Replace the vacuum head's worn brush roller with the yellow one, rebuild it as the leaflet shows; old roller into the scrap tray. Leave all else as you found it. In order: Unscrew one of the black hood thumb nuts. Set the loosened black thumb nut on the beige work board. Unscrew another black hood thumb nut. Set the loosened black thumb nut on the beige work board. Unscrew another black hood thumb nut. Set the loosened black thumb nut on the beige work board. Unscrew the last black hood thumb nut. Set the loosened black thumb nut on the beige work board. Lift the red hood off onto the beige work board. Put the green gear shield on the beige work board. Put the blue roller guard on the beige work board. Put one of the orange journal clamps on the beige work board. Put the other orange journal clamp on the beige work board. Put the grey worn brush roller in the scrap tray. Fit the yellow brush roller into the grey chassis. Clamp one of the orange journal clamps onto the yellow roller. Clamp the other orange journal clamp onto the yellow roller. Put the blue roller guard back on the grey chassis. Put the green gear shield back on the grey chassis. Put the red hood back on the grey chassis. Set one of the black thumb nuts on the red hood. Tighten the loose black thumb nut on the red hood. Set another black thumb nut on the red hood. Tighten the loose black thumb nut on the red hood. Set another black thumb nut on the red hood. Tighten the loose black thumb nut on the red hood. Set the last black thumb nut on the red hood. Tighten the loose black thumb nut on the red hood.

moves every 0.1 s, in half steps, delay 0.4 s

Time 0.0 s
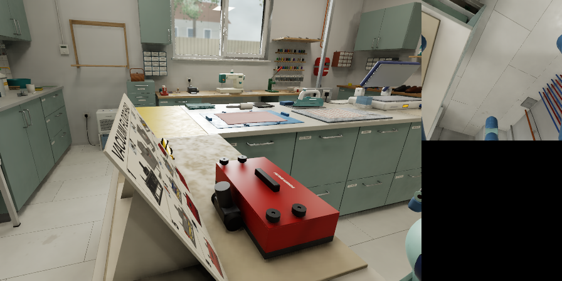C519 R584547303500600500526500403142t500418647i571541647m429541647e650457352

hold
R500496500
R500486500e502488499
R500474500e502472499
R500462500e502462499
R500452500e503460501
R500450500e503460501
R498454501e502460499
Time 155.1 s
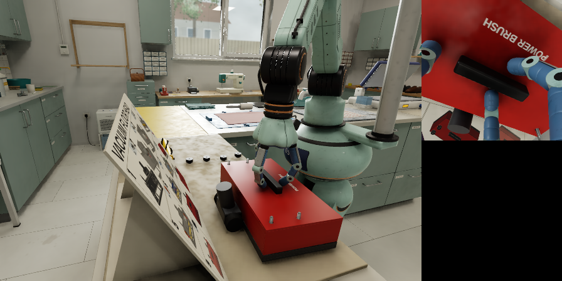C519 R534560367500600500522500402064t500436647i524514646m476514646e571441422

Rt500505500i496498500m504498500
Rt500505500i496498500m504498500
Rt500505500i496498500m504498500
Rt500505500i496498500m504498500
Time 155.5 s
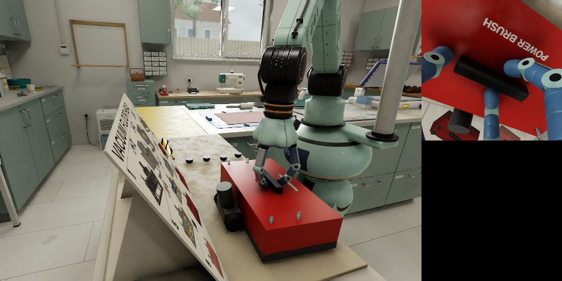C519 R534560367500600500522500402048t500448646i519511646m481511646e571441422

Rt500499500i496497500m499500500
Rt500499500i496497500m499500500
Rt500510499i490494495m511493495
Rt500529493i472484478m530483479
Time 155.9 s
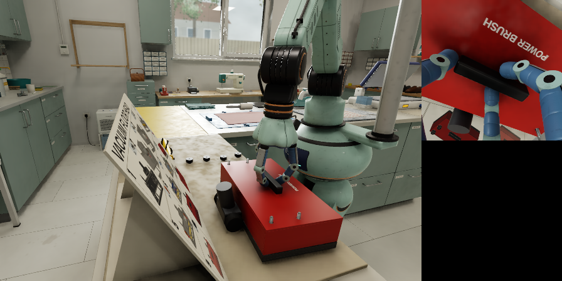C519 R534560367500600500522500402040t500452647i515509647m484509647e571441422

Rt500543483i461478458m543476458
Rt500544480i458478452m544476452
Ri459480455m544479454
R501496497t500540482i459481456
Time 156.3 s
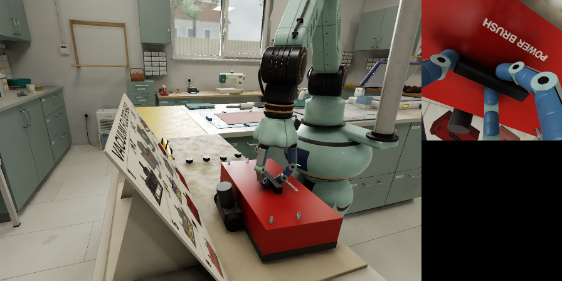C519 R534561368500600500522500402032t500457646i512504645m486506646e571441422

R500492496m544482455
R500488496
R500486496
R499484494
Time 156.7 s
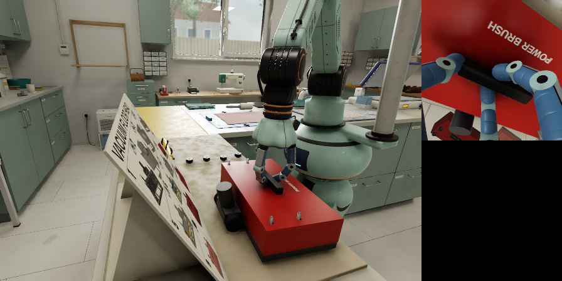C519 R534561368500600500522500402028t500460645i511503644m486503645e571441423

R499484494i458482455m544483454
hold
R502494495
hold
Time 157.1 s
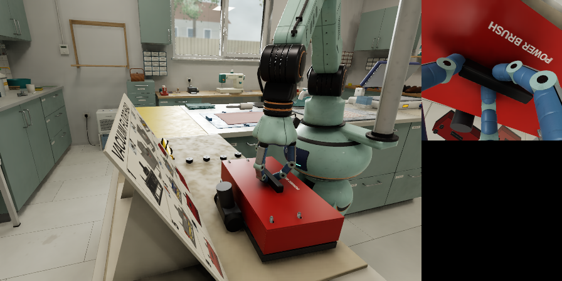C519 R534559368500600500522500402028t500460645i511503644m486503645e572441423

Rt500538484m545483454
R502494495
R502488495
R502480495t500537484i457481454m546483452
R502470495
R501460493
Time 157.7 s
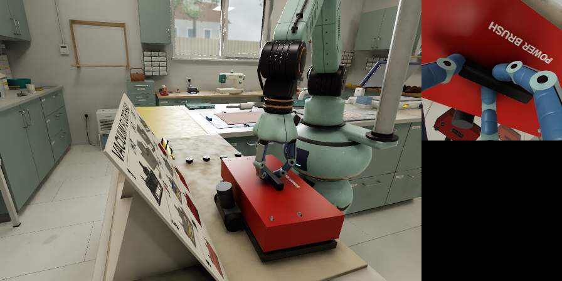C519 R534558368500600500522500402028t500460645i511504644m486504645e572440424

R500450496
R500446500t500533486i455482452m545480451
R499444498
R499450498
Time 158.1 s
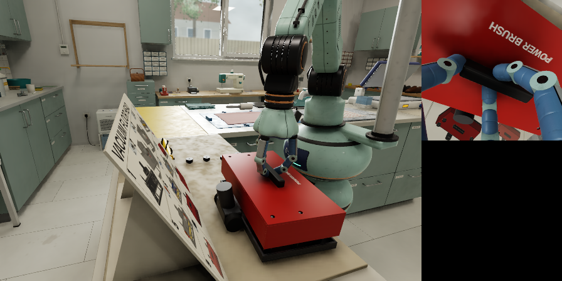C519 R534554368500600501522501402027t500462645i512504645m487506645e574438425

R500468500t500532486i455483453m545480450
hold
hold
Rt500531487i455484454m545480451
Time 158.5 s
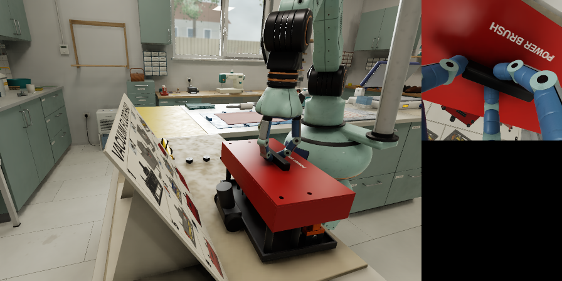C519 R534542367500600500522500402027t500463644i512504645m488507645e576435429

R497496508
R487488554
R476480604
R468480632498498501500t500530488i455484454
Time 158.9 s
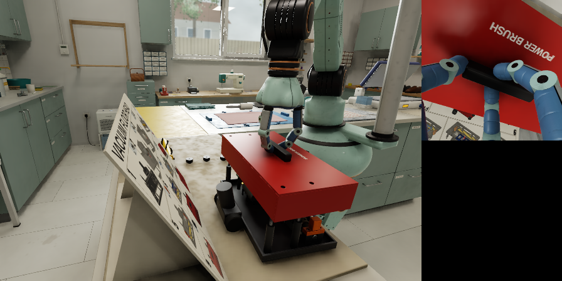C519 R534540367500600500522500402027t500463644i512504645m488507645e577434430

R464484636
R464490636
R465496635501500497500t500529488i454485453m545480450
R464504632
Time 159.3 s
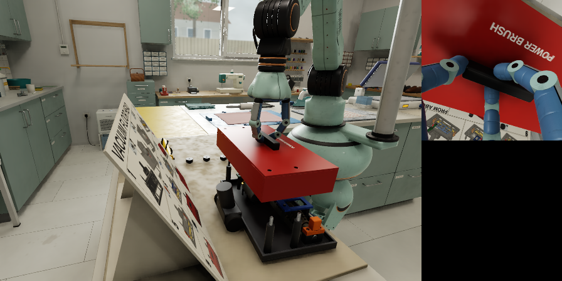C519 R530537386500600499523499403027t500464644i512504645m488507645e579428441

R463508630500498500500t500528489i454486455m545480451
R466512633
R469514634
R468520632t500527490i454486454
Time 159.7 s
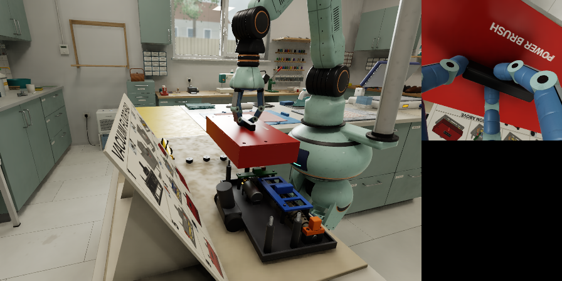C519 R521537418501600498523498403027t500464644i512504645m488507645e581424454

R466528633
R465534629500498500500
R464538627
R467544624
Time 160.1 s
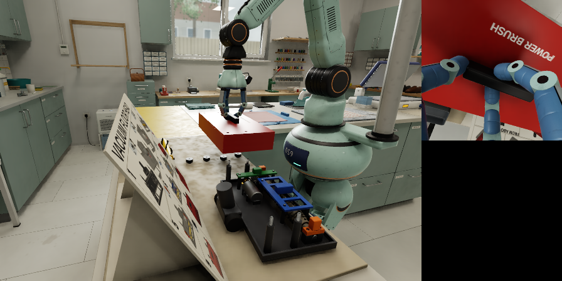C519 R515540443501600497524497403026t500464644i512505645m488508645e580423462

R470554620t500525490m545481451
R471570609502500499500
R474580590
R484564553
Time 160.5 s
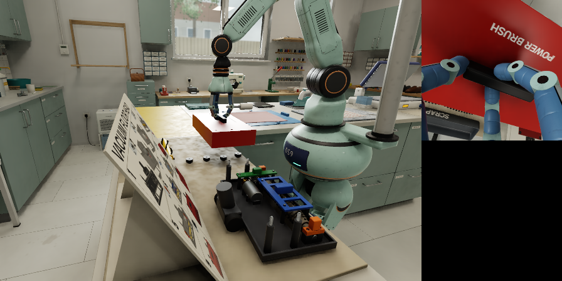C519 R507548470501600496525496403026t500464644i512505645m488508645e570426470

R495538518
R500518500501498502500
R501512497
hold
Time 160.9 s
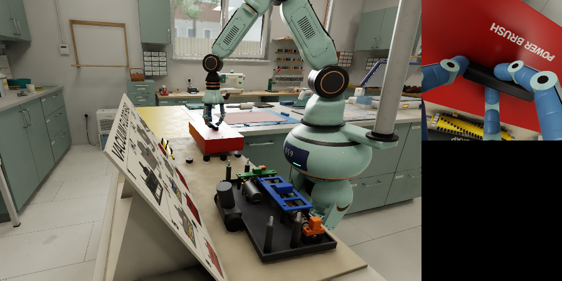C519 R502563489502600496525496403026t500464644i512505645m488508645e557435478

hold
R500506500t500519494i459486464m539481464
Rt500506498i485495492m516494491
Rt500499500i501500500m500501500
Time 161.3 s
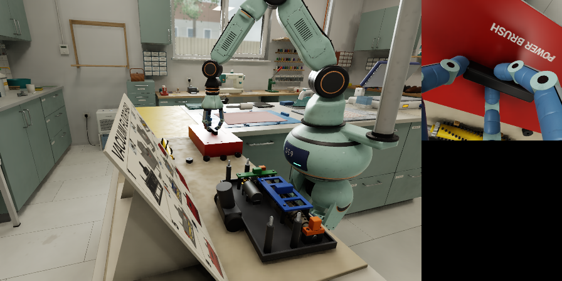C519 R502566489501600497526496403027t500464644i512504645m487508645e555436478

R498506501t500497500i502502500m498502500
Rt500496500i503503500m497502500
Rt500481501i525517500m474515500
Rt500463501i541527498m458523498
Rt500447496i554534493m445531493
Ri541525492m461522494
